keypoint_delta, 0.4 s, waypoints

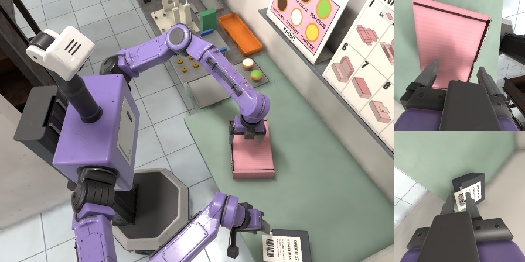R 121 884 188, 52 86 -4, 85 -52 -8, 30. L 105 917 511, -8 100 -2, -100 -8 1, 93. Base. Camera 1018, -7 85 52, 100 8 0

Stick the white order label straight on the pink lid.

R437547472583448474551427478 L525464590511494433512483432 B500500500
